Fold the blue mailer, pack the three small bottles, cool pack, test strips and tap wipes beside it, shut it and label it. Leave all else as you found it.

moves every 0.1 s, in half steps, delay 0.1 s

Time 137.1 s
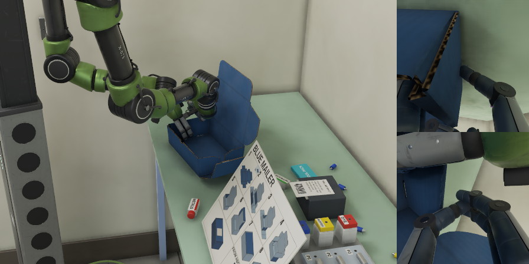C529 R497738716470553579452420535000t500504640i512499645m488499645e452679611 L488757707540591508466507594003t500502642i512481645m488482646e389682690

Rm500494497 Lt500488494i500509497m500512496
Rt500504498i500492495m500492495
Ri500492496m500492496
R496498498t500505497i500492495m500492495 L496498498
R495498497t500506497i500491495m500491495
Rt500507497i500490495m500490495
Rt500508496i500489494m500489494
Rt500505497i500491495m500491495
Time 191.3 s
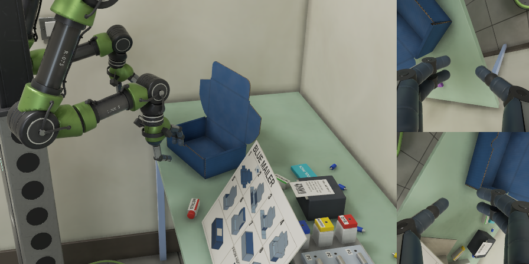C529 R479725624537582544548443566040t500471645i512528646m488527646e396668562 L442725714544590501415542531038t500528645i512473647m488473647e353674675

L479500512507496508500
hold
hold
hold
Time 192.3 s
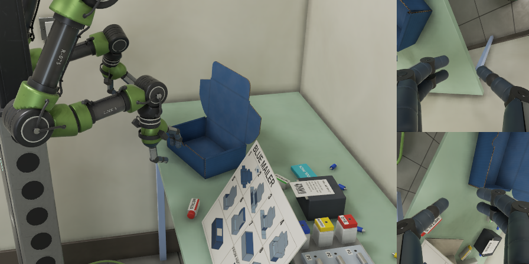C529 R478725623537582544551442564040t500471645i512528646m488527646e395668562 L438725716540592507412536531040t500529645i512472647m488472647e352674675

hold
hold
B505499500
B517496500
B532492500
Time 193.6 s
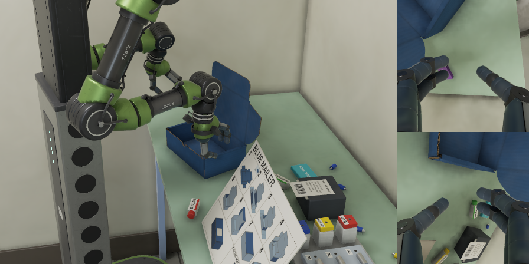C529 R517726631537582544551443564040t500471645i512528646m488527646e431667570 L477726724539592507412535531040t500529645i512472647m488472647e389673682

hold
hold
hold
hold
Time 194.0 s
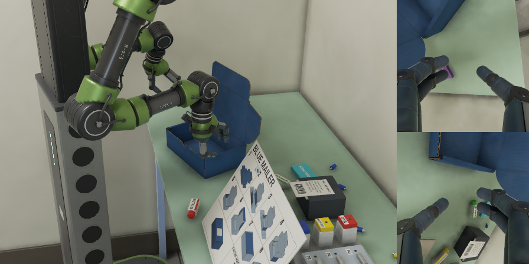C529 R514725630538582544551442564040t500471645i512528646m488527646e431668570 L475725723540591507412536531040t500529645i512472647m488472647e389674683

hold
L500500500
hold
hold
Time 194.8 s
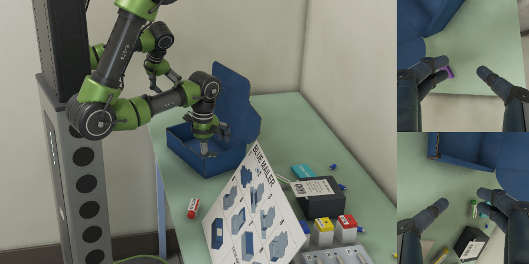C529 R515725631537582544551442564040t500471645i512528646m488527646e432668570 L476725724540592507412536531040t500529645i512472647m488472647e389674683

R500486500e500488500 L500486500e500488500
R500470500e500470500 L500470500e500470500
R500450500e500454500 L500450500e500454500
R500436500e500446500 L500436500e502446501
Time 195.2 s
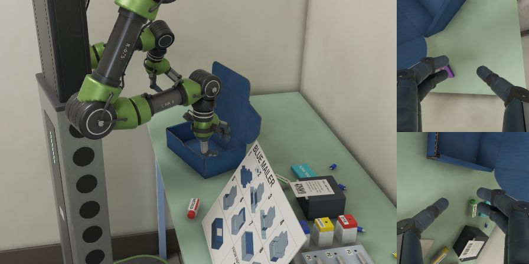C529 R515723631537582544551442564040t500471645i512528646m488527646e432664570 L476722724540592507412536531040t500529645i512472647m488472647e389670683

R500434500e500444500 L500434500e500444500
R500438500e500444500 L500438500e500444500
R500444500e500444500 L500444500e500444500
R500444500e500444500 L500444500e500444500
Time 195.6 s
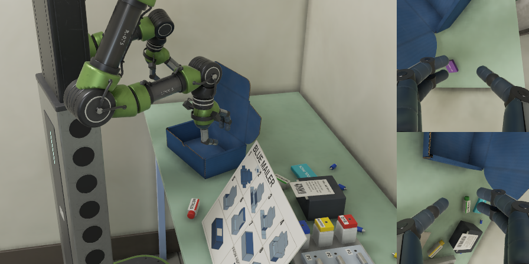C529 R515712631537582544551442564040t500471645i512528646m488527646e432655570 L476712724540592507412536531040t500529645i512472647m488472647e389661683

R500448500e500444500 L500448500e500444500
R500458500e500446500 L500458500e500446500
Le500462500
hold
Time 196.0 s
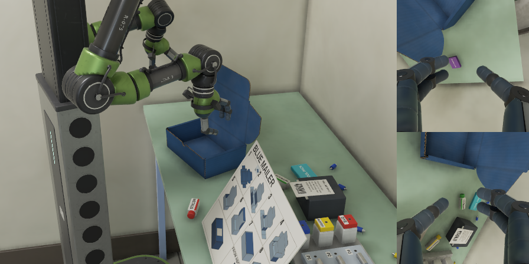C529 R515705631537582544551442564040t500471645i512528646m488527646e432647570 L476704724540592507412536531040t500529645i512472647m488472647e389653683

hold
hold
R500500500500504500500m500501500 L502502501500498500500t500501500i500499500
R502514501504520500500 L505518503496482498500t500503500i500497500m500498500
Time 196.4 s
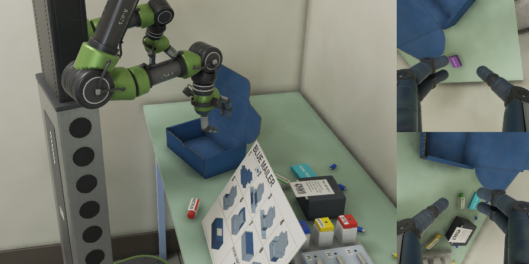C529 R515704631537582544551442564040t500471645i512528646m488527646e432646570 L476704724540592507412536530040t500529645i512472647m488472647e389652683

R504530500507540499500t500499500i500501500 L513536506490464497500t500504500i500496500m500496500
R506542501512558499500 L517548510487448496500t500504500i500496500m500496500
R509546500512566497500m500501500 L522552519485440495500t500504500i500497500m500496500
R514546498514572498500i500501500 L525552527484434492500t500504500i500496500m500496500
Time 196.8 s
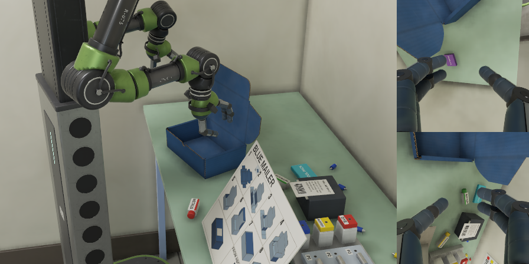C529 R517709631549579536565439545041t500470645i512528646m488528646e433645567 L478710725539591511408539507048t500533645i512468647m488468647e394654683

R519542498516574499500t500499500i500501500m500501500 L527550537484430492500t500504500i500496500m500496500
R524536496518578500500 L532546544484426492500t500504500i500495500m500496500
R529532496519578498500i500501500m500501500 L535542552484424492500t500504500m500496500
R534528494519580498500i500501500 L543538558481424493500t500504500i500496500m500496500
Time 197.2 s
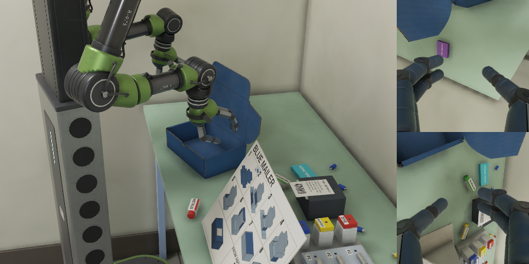C529 R521716629562576520576436509043t500469645i512529646m488529646e436646565 L483718732538591518415542467057t500538645i512463647m488464647e403657684

R539524492520580501500t500499500i500501500m500502500 L549536564481426493500t500504500i500496500m500496500
R546518493521582501500i500501500 L557536565478428494500t500504500i500495500m500495500
R551514491521582501500i500501500 L565538564478432496500
R554510490522582500500 L573542561476434500500t500504500i500496500m500495500
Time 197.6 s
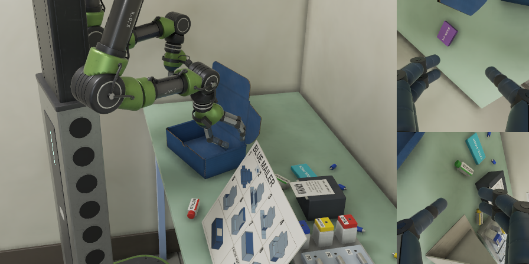C529 R527719628566575499571438468045t500469645i512530646m488531646e439649569 L492724742532592522438538432067t500542645i512459647m488459647e416660690

R557508487522582500500t500499500i500501500 L578548555475436501500t500504500i500496500
R560508486523582502500 L581554548474436503500t500505500i500495500m500495500
R561510485525582503500t500499500i500501500m500501500 L583558540473438505500
R561512485527580504500i500501500 L580558532475440506500t500504500i500496500m500496500
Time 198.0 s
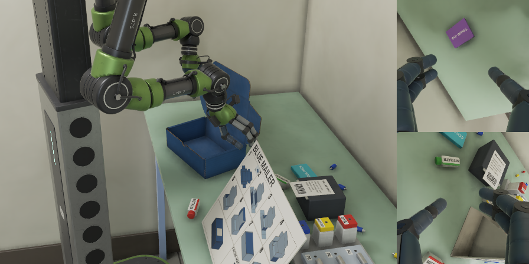C529 R537721625560578479548445432046t500468645i512531646m488531646e443653576 L505733751523595519466526410076t500547645i512454647m488454647e432660702

R560514486529580505500t500499500i500501500 L576556523476440508500t500504500i500496500m500496500
R560518486528578507500i500501500 L566552516477442511500t500505500i500495500m500495500
R559520488530576508500t500499500i500501500m500501500 L555544511476446513500t500503500
R557526492531574508500i500501500 L537528507478454514500i500498500m500498500
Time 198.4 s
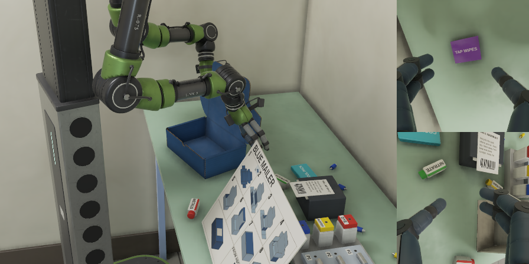C529 R546724623545584468514458410048t500467645i512532646m488532646e449656585 L516742754512599512496512401086t500552645i512449647m488449647e446657713

R554530499533572509500t500499500i500501500m500501500 L521514503479462516500
R549534508532570511500 L508504502481470516500
R544538514534566512500t500499500i500501500m500501500 L502500501484478515500
R541542522534560512500i500501500 L498498499489486510500
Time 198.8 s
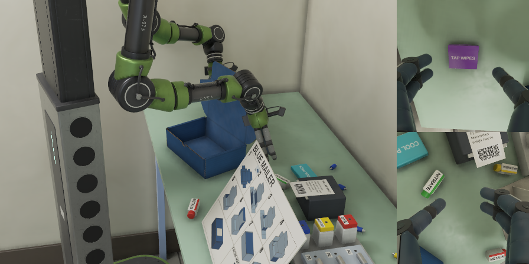C529 R554730624527592470479475405049t500466645i512533646m488532646e457659591 L518745755502600502514502401086t500552645i512449647m488449647e453654720

R536544526534556512500t500499500i500501500m500502500 L500498500491490509500
R534546532533552514500i500501500 L498498499494494508500
R531546533532548513500t500499500i500501500 L500498500495498506500
R527546531532544513500i500501500 L498498499495500506500
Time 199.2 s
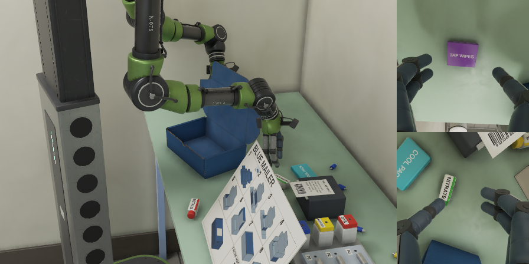C529 R560738629512598482452490413051t500466645i512533646m488534646e466660595 L518745755497600498519498402086t500552645i512449647m488449647e456652723

R525542527530538512500
R518528518521526508500 L500498500
R509514509511514505500 L498498499499500502500
hold
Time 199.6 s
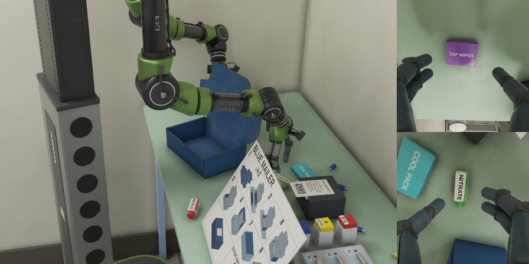C529 R563743633504600493438497421052t500465645i512534646m488534646e472661597 L518745755495600496519497402086t500552645i512449647m488449647e458651724

hold
hold
hold
hold
hold
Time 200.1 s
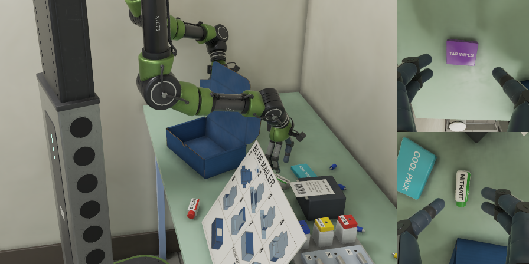C529 R563743633504600493438497422052t500465645i512534646m488534646e472661597 L518745755495600496519497402086t500552645i512449647m488449647e458651724

L499498497
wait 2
R499528497507514503500
R500554496513528506500
R502570496513532506500
R502568496509524504500t500504500i500496500m500496500
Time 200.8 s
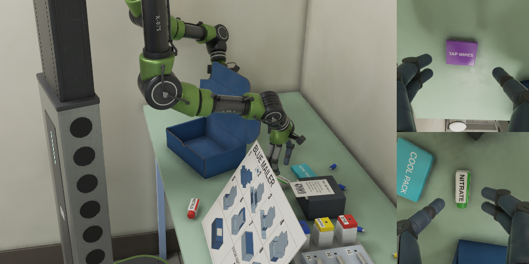C529 R563748633501600497432499427052t500465645i512534646m488534646e475661598 L518744755495600496519497402086t500552645i512449647m488449647e458651724

R499554497505514503500t500505500i500495500
R499538497m500496500
Rt500504500i500495500m500496500
R498510499t500504500i500495500m500496500 L496498498
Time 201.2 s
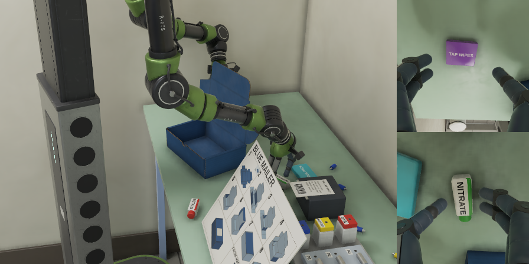C529 R563757633499600500426499433044t500469645i512530646m488531646e477661599 L518745755495600496519497402086t500552645i512449647m488449647e458651724

Rt500504500i500495500m500496500
Rt500504500i500495500m500496500
Rt500504500i500495500m500496500
Rt500504500i500495500m500496500
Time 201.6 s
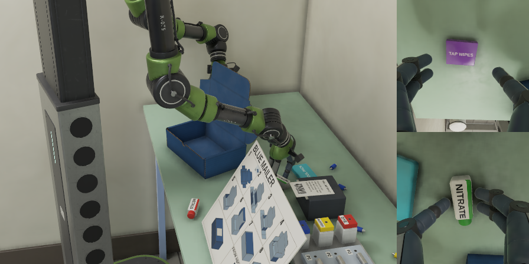C529 R563758633499600500426500433033t500474645i512524646m488526646e478660599 L518744755495600496519497402086t500552645i512449647m488449647e458651724

Rt500504500i500495500m500496500
R498494499t500504500i500495500m500496500
R498486499t500504500i500495500m500496500
R497472496501500498500t500499500i500500499m500496500
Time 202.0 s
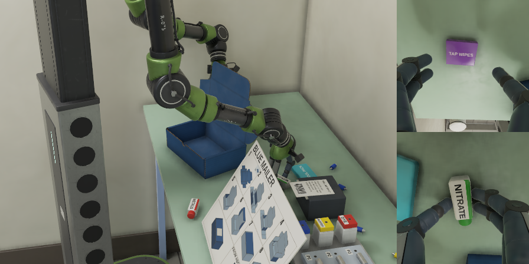C529 R563758633499600500426500433024t500479645i512519647m488521646e478661599 L518745755495600496519497402086t500552645i512449647m488449647e458651724

R497448496504500497500i500500499m500496500
R497432496504500495500t500505498i500495498m500498499
R496440498t500517494i500487496m500491497
Rt500526489i500480493m500484494
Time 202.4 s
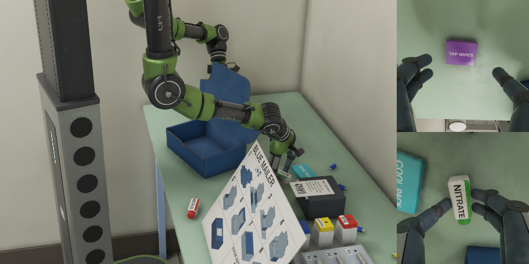C529 R563750633501600502426502433023t500479645i512518646m488519646e473661598 L518745755495600496519497402086t500552645i512449647m488449647e458651724

Rt500527488i500479492m500481493
Rt500525488i500478491m500481492
hold
Rt500524489
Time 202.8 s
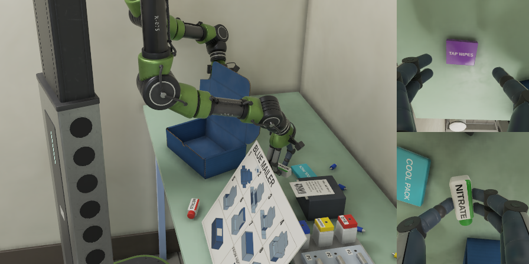C529 R563747633502600502426503433020t500482644i512518646m488519646e472661597 L518745755495600496519497402086t500552645i512449647m488449647e458651724

R481488502500488500500i500477491
R449470504497470501500
R413454509495450502500
R391444514496438500500
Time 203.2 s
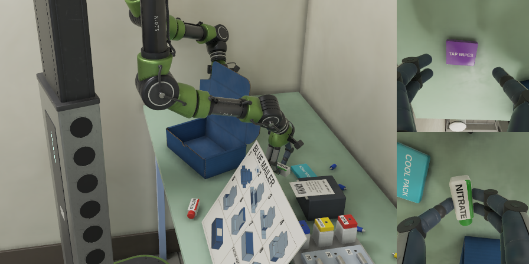C529 R559745634501600501432502427020t500482644i512518646m488519646e467660596 L518745755495600496519497402086t500552645i512449647m488449647e458651724

R381442521497432501500
R379444531499428502500
R380450542501426503500
R381456554503424504500
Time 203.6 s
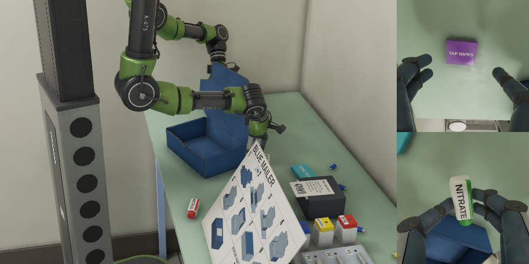C529 R541736637501600499464500407020t500482644i512518646m488519646e455658590 L518744755495600496519497402086t500552645i512449647m488449647e458651724

R383464564505424504500
R386472572505424503500
R394484578505426503500
R401498581507428503500
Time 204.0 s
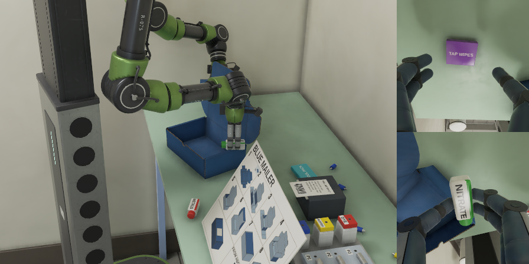C529 R522730647500600501505501400020t500482644i512518646m488519646e452657583 L518744755495600496519497402086t500552645i512449647m488449647e458651724

R415516579505434503500
R427536574506440501500
R446562558503452499500
R466590539498464499500
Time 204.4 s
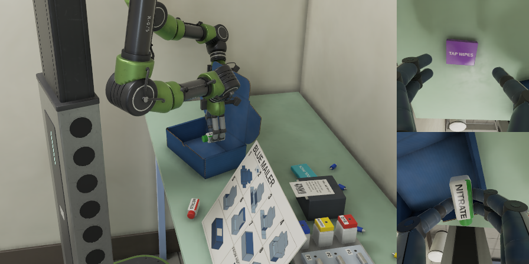C529 R510732658499600503536503407020t500482644i512518646m488519646e457658582 L518744755495600496519497402086t500552645i512449647m488449647e458651724

R482606520495476497500
R494608508494486499500
R497592501
R500570500t500523490i500476490m500480492
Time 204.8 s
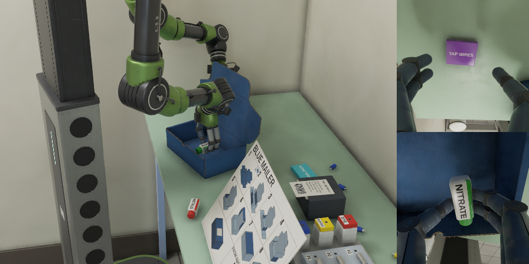C529 R506749663500600500552500415020t500482644i512518646m488519646e465660588 L518745755495600496519497402086t500552645i512449647m488449647e458651724

R499546497
R498526499
Rt500512496i500488496m500490497
R498504499t500501500i500500501m500500501
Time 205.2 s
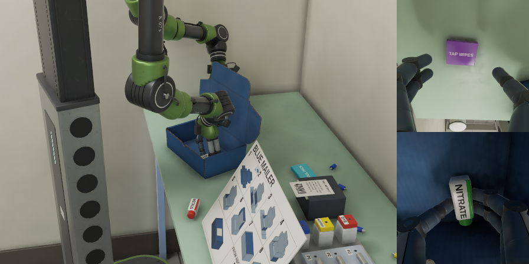C529 R506757663500600500552500415020t500481644i512518646m488519646e467660590 L518745755495600496519497402086t500552645i512449647m488449647e458651724

Rt500499500i500502500m500502500
Rt500498500i500503500m500503500
Rt500497499i500503499m500503499
Ri500503500m500503500
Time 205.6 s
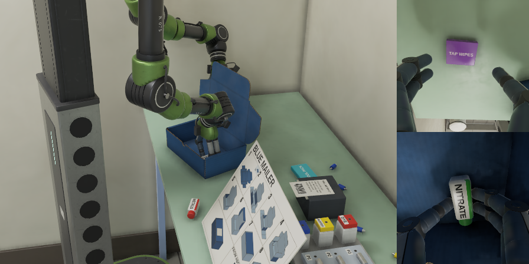C529 R506757663500600500552500415025t500479645i512521647m488521646e467660590 L518745755495600496519497402086t500552645i512449647m488449647e458651724

Rt500498500i500503500
Rt500498501i500503500m500502500
Rt500498501
R499496497t500498501i500502500m500501500
R499482497
R499462497502500501500
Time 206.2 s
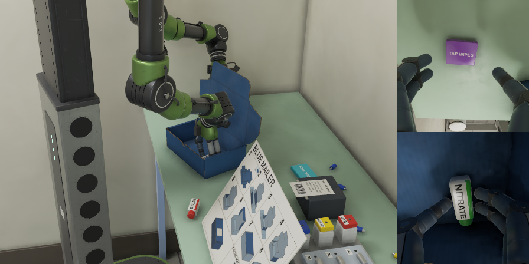C529 R506757663500600500552500415033t500475645i512525647m488524646e467660590 L518744755495600496519497402086t500552645i512449647m488449647e458651724

R499434497506498501500t500499500
R497410496510496503500
R498394495512496503500
R502390492513494506500
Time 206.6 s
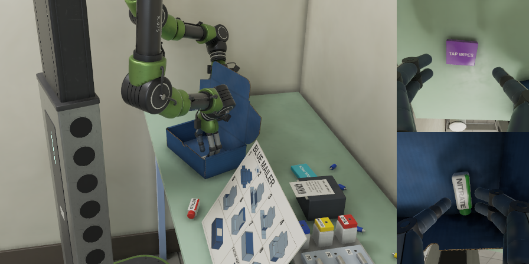C529 R506746663499600503553503416034t500474645i512525647m488524646e463659586 L518745755495600496519497402086t500552645i512449647m488449647e458651724

R513400477511496505500t500494500i500506500m500507500
R530420457506498501500
R550442433501502498500t500492500i500508500m500508500
R567464412496506494500t500492500i500508500m500508500
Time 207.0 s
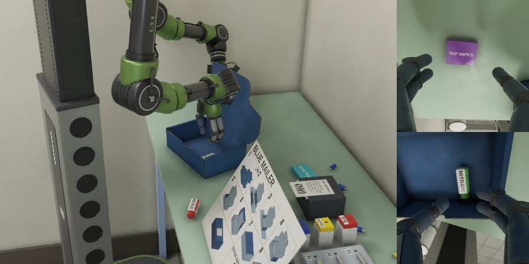C529 R508732661497600509555509417042t500470645i512529647m488529646e459658584 L518744755495600496519497402086t500552645i512449647m488449647e458651724

R583482400493510492500t500493500i500507500m500507500
R595498395492512489500t500491500i500509500m500510500
R607510396493514488500m500507500
R616518401494512486500t500490500i500511500m500511500
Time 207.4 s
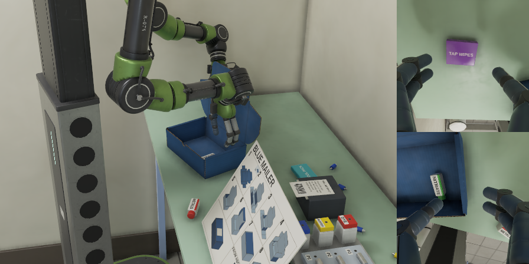C529 R523728644502600507551505414063t500459645i512539647m488539646e455658590 L518744755495600496519497402086t500552645i512449647m488449647e458651724

R626524414495510487500t500494500i500506500m500506500
R634530429498508486500t500489500i500512500m500511500
R641534455500508487500t500494500i500506500m500506500
R648538482502508486500t500488500i500512500m500512500
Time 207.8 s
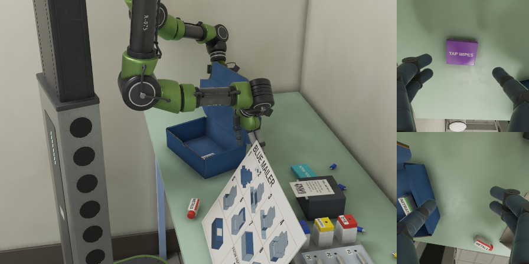C529 R543732631509599505546501411084t500449646i512550647m488550647e465660596 L518744755495600496519497402086t500552645i512449647m488449647e458651724

R649540514505508485500t500494500i500506500m500506500
R648542542507508486500t500488500i500512500m500512500
R644540565506508487500t500494500i500506500m500506500
R641538581504510487500t500488500i500512500m500512500
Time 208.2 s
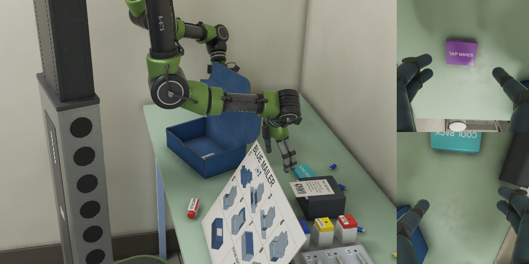C529 R567739634516598507542500409106t500438646i512561647m488561647e487660600 L518744755495600496519497402086t500552645i512449647m488449647e458651724

R613528574503510488500t500491500i500509500m500509500
R569516551m500507500
hold
hold
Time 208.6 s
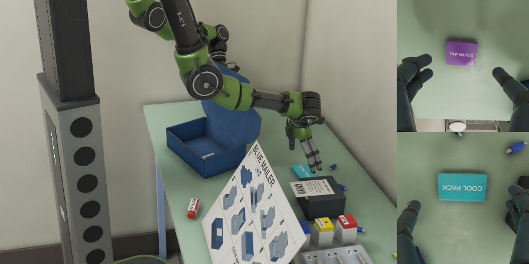C529 R585744644521597508538499407126t500428646i512571647m488571647e502656605 L518745755494600496519497402086t500552645i512449647m488449647e457651724

hold
hold
hold
hold
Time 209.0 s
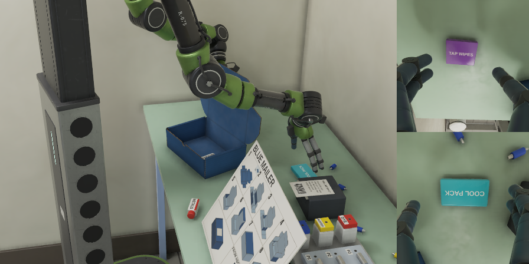C529 R585744645522597508538499407126t500427646i512571647m488572647e502656605 L518744755495600496519497402086t500552645i512449647m488449647e457651724

R504528500499510506500
R506554501498520513500
R506568501498522514500
R503564499497516512500t500504500i500497500m500496500
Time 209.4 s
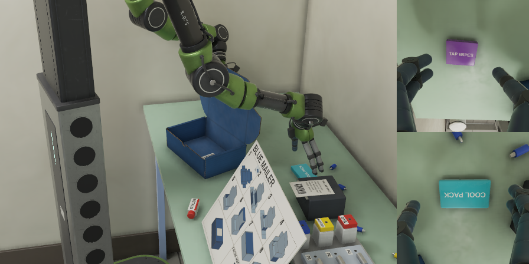C529 R586749645519598506532500405126t500427646i512571647m488572647e508654607 L518744755495600496519497402086t500552645i512449647m488449647e457651724

R499550497i500496500m500495500
R497534496t500504500
R496518498t500504500i500497500m500496500
R498508499t500504500i500497500m500496500
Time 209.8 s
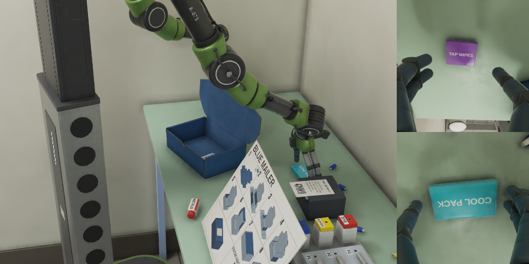C529 R586757645515599504527500404118t500432646i512567647m488567647e516650609 L518745755495600496519497402086t500552645i512449647m488449647e457651724

Rt500504500i500497500m500496500
Rt500504499i500497499m500496499
Rt500504499i500497499m500496499
Rt500504500i500497500m500496500
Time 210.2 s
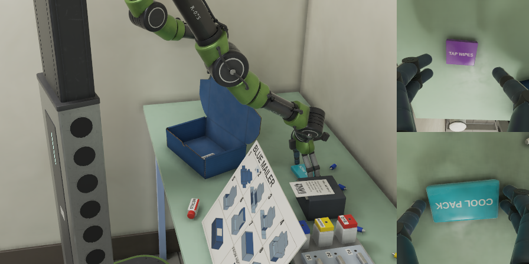C529 R586758645515599504527500404106t500438645i512562647m488560646e517649609 L518745755495600496519497402086t500552645i512449647m488449647e457651724

Rt500505500i500496500m500494500
R498494499t500506500i500495500m500494500
R498484499
R498472499501500503500t500499500i500496500m500500501
